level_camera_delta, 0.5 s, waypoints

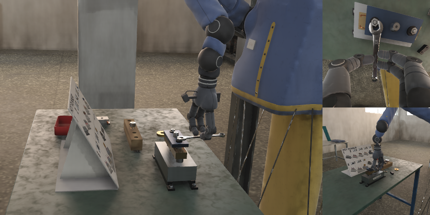R 159 463 1242, -2 100 6, -32 -6 95, 6, tips 0 -16 159, 15 12 160, -15 12 160. Base. Camera 604, 2 29 96, 100 -5 0

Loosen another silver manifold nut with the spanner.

R511500508500500500494t500505497i500497498m500497498 B500500500
